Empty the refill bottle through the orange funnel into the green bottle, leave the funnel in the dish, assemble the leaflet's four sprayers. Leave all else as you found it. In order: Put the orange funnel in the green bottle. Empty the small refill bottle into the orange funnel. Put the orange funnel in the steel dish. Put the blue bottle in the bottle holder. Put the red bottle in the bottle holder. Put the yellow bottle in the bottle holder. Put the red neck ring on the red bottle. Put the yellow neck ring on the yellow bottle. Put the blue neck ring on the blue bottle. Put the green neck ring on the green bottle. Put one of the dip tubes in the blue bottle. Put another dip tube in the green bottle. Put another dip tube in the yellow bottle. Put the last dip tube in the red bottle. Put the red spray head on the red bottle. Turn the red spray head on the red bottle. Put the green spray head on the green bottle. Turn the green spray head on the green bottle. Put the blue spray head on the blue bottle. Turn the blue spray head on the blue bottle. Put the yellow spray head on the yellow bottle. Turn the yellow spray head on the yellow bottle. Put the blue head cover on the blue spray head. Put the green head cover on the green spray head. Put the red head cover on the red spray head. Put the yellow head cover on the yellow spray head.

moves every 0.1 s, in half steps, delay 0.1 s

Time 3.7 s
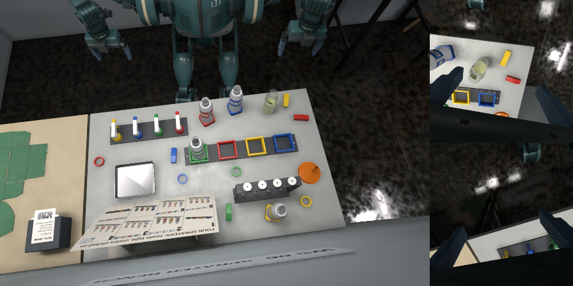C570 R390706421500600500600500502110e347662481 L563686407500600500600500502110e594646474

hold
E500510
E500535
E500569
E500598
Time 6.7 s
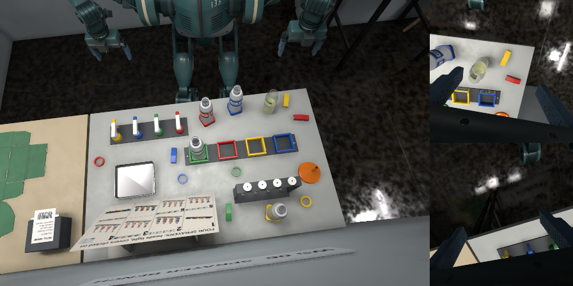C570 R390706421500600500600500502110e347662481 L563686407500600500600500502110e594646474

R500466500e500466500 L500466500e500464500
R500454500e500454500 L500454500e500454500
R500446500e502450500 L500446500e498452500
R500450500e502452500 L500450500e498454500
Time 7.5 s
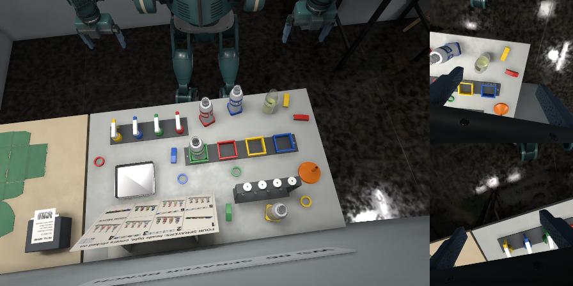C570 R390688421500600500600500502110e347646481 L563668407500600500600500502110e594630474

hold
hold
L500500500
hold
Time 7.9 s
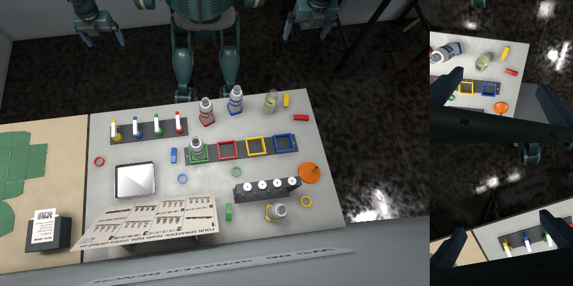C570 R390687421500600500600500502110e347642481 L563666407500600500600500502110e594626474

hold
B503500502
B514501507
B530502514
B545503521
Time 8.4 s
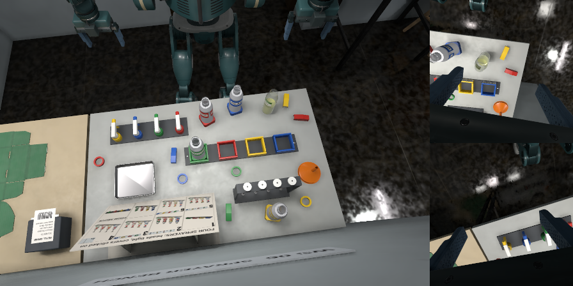C570 R390686419500600500600500502110e347642478 L564665407500600499600500503110e595626473

R500502494 B553504525
B553504526
B548504523
B536503518
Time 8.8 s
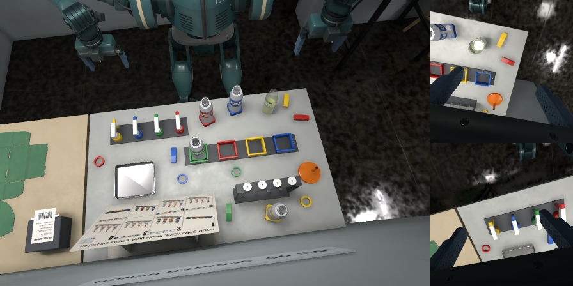C570 R398687392500600500600500509110e351642449 L572666392500600500600500510110e598626461

B520501510
hold
hold
hold
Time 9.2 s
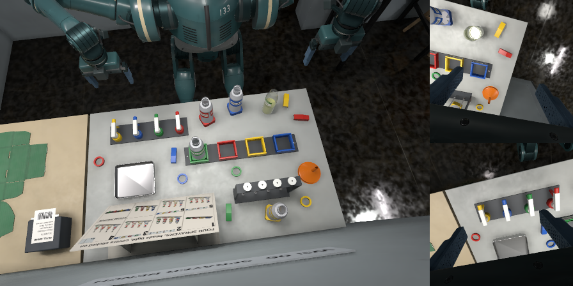C570 R403687378500600500599500513110e353642434 L576666384500600500599500513110e600626455

hold
hold
hold
hold
L500502498498504500497
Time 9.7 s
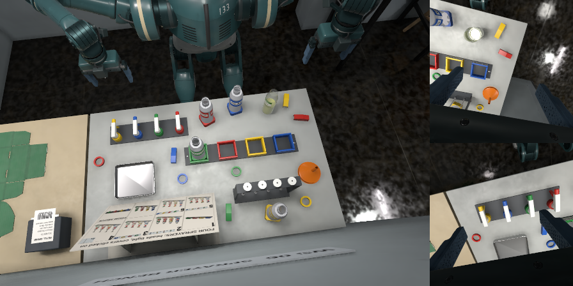C570 R402687379500600500599500513110e353642435 L576666385500600500599500513110e600626455

L502504496498508498493
L505508495497514496500
L507512491493522495497
L511514489491528493500
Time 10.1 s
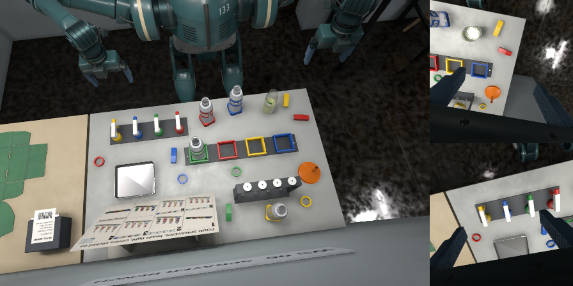C570 R402687379500600500599500513110e353642435 L577667384502600497600498505100e600627455

L514516488491530491496
L512516485491532491500
L510518485491534493497
L512516487489534493500
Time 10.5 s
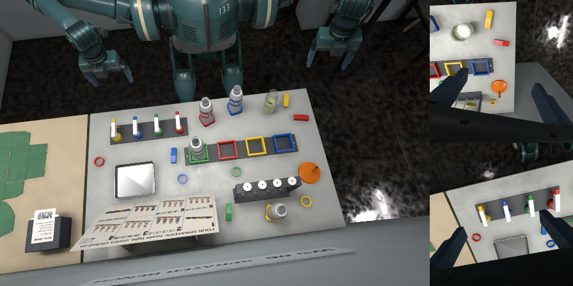C570 R402687379500600500599500513110e353642435 L579670381506599490598492482093e603630455

L512516487489532493496
L512514485489532491500
L510516483491532491497
L510518485491532493500
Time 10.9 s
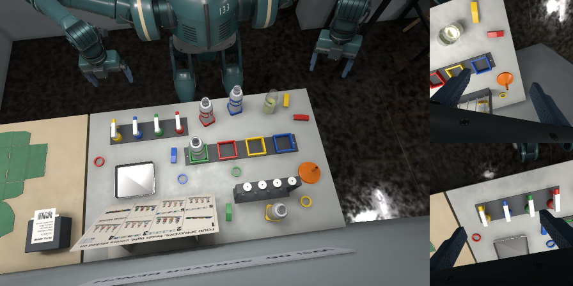C570 R402686379500600500599500513110e353642435 L582674379509598480590484460086e606635457

L510518487489532493497
L512516487489532491500
L510516485489532491496
L510516483491532491500
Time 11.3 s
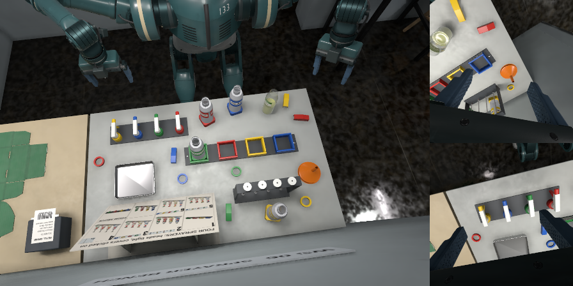C570 R402686379500600500599500513110e353642435 L584677376509595471577475442079e609642458

L510516485491532493497
L510518487491534493500
L508518487489534493496
L508516485489532491500
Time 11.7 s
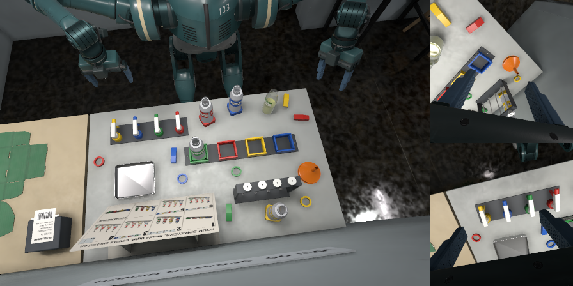C570 R402686379500600500599500513110e353642435 L586681372506593462559466427072e612649459

L510514485489532491497
L510514485489532491500
L510516487491532493496
L508516487491532493500
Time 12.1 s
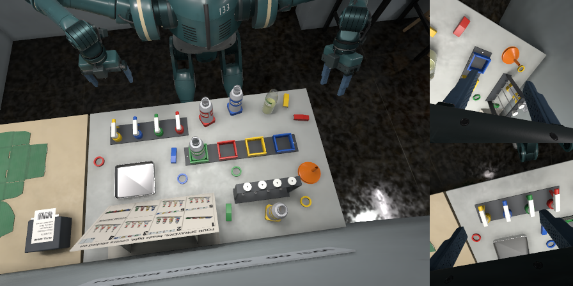C570 R402686379500600500599500513110e353642435 L588684369502589454538457418065e614658461

L508518487491532491497
L507516489489532491500
L507516489489532493500
L508516487489532493500
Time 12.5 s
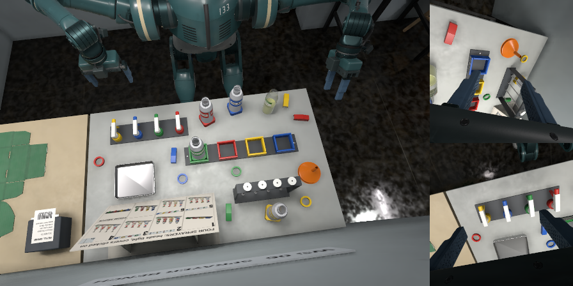C570 R402687379500600500599500513110e353642435 L590688367496585448515449415062e615666461

L508516485489532491497
L506516485489530489507
L506518483488528484500
L505520480484524482500
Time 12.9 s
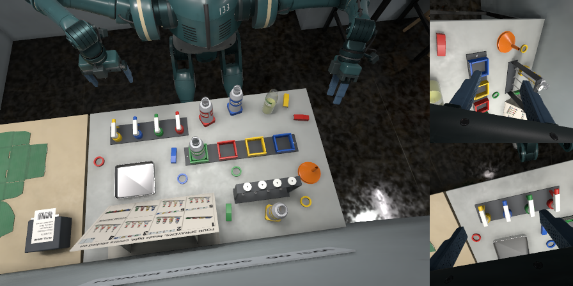C570 R402686379500600500599500513110e353642435 L591691364489582443491443419059e615674462

L503522478482522480500
L503524478483520478500
L503524478481518477503e497530508
L503524478480518479500
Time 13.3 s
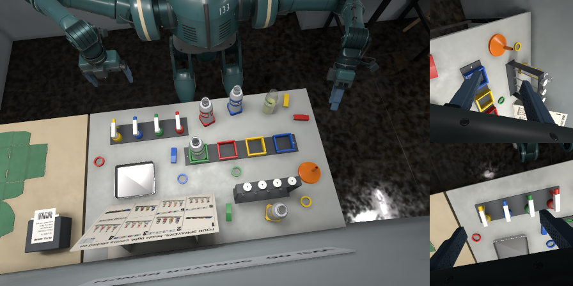C570 R402687379500600500599500513110e353642435 L592696359492576435469436429062e615680463

L503522476481520477494
L503520476481520477500
L501524478481520477500
L501524478481520477500
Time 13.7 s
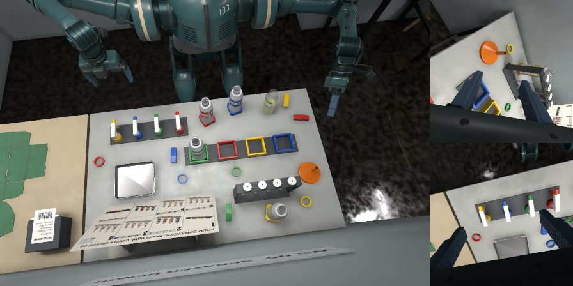C570 R402686379500600500599500513110e353642435 L593701354493567426449434445056e614686464

L501524478481518477500
L503524478480518479500
L503524478480520479503
L503522478481520477500
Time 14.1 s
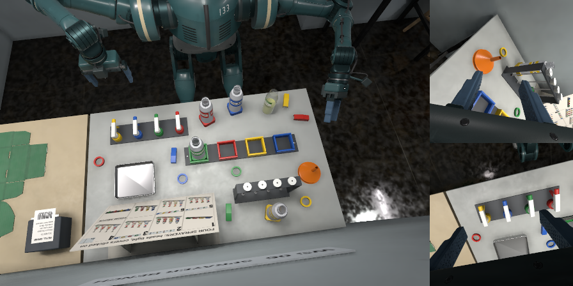C570 R402687379500600500599500513110e353643435 L593706349492557418432437462056e613692466

L501522478481518477497
L501522478481518477500
L501522478481520477500
L501522478481520477500
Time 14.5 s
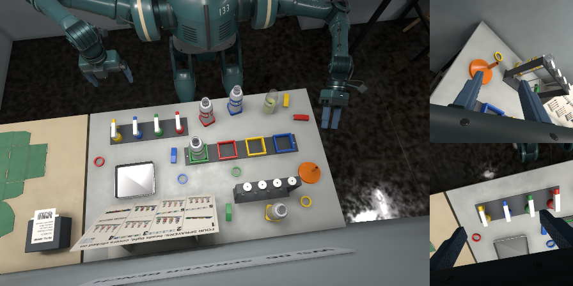C570 R402686379500600500599500513110e353643435 L593711344489546412418446482054e612695466

L499522478480520479500
L499524480480520479500
L498522482482518480500
L500512488490510487503e510462487
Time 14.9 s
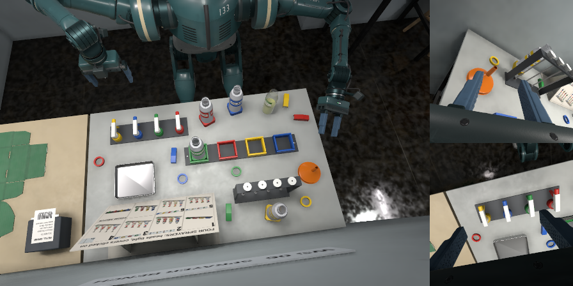C570 R402686379500600500599500513110e353643435 L593716340482536409409458501054e612693465

Le512444487
L500500500500500498495e509444489
hold
Le505468493
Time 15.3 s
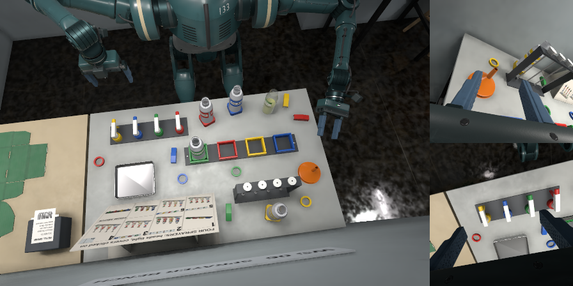C570 R402686379500600500599500513110e353642435 L593717339481534408407463505053e614684462

hold
Le504476497
Le502484496
Le502484496
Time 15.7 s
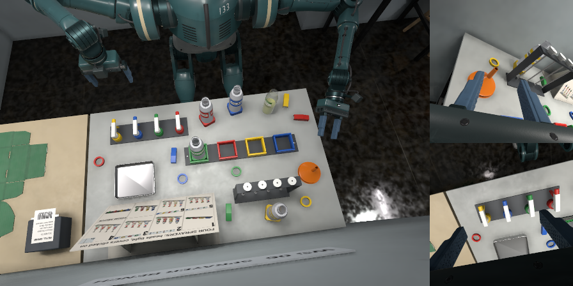C570 R402687379500600500599500513110e353642435 L593717339481534408407462505052e615680461

Le502484496
Le502484496
Le502484496
Le502484496
Le502484496
Le502482496
Le502482496
Le502482496
Re500500500 L500502498498502498500e503470490
Re500500500 L501510492491508491500e502474482
Re502500500 L504514484482514484500e501484474
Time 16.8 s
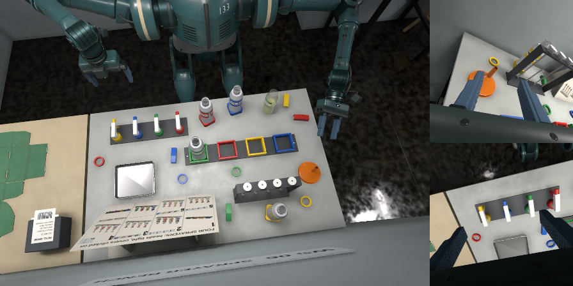C570 R402686379500600500599500513110e353642435 L593717339480534408407464506052e615679461

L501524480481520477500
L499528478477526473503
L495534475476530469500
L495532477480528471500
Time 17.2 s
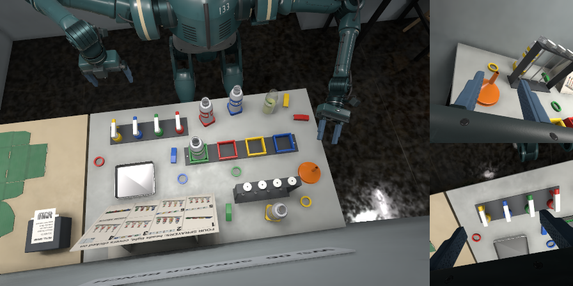C570 R402687379500600500599500513110e353642435 L593721335473525407405479521055e615678456

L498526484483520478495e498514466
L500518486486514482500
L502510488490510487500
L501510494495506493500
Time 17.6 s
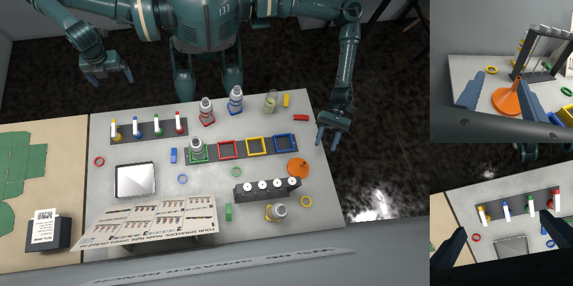C570 R402686379500600500599500513110e353643435 L593726331464518409407497536050e615681449

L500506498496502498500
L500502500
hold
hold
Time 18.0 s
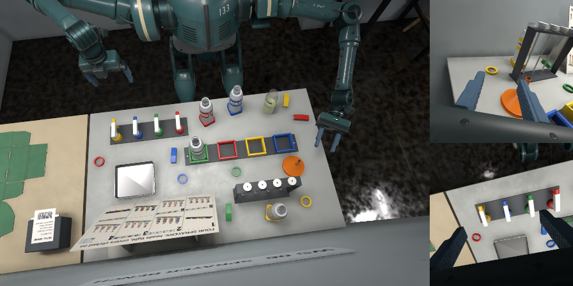C570 R402686379500600500599500513110e353642435 L593727331462517409408500538050e614682447

L496504499500504500500
L488508498500508500503
L478514497502512500500
L470520496502518500494
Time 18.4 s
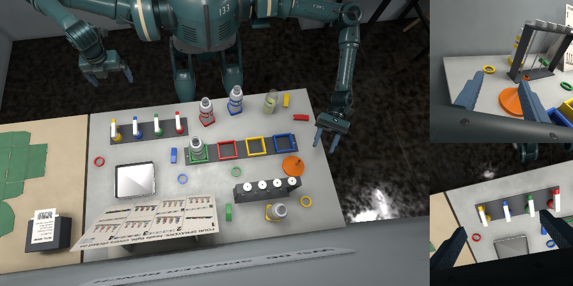C570 R402687379500600500599500513110e353642435 L591728330459517411409500542053e614683446

L464526495500522500500
L458530495500526500500
L458530495500526500500
L459528493500524500500
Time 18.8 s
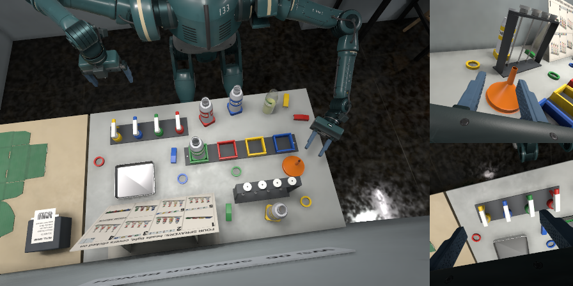C570 R402686379500600500599500513110e353642435 L583733329444518419418500557047e613685440

L463526489500520500500
L466522483500516500500
L470516480
L473512476
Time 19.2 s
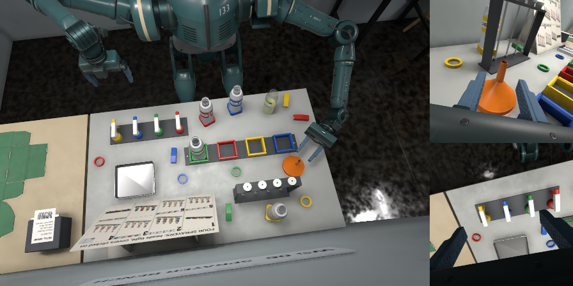C570 R402686379500600500599500513110e353642435 L575738327434517427426500567047e609689431

L475508475500500500500
L477508473
L479508477
L482508480
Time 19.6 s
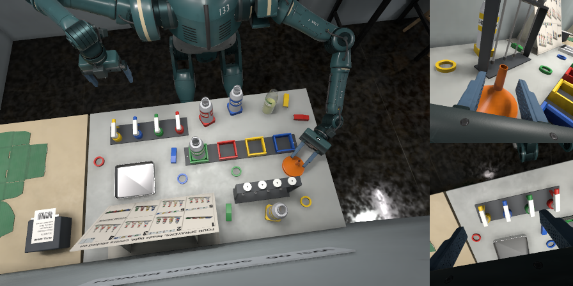C570 R402686379500600500599500513110e353642435 L570741321433517427426500568047e607691426

L488506486
L493502491
L499500496
L500500498
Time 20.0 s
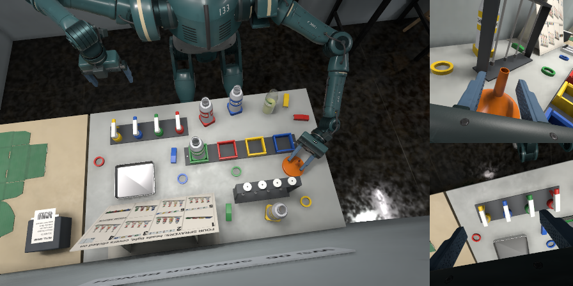C570 R402686379500600500599500513110e353642435 L568742319433517427426500568047e605693423

hold
hold
L500500500500500500495
hold
L500500500500500500495
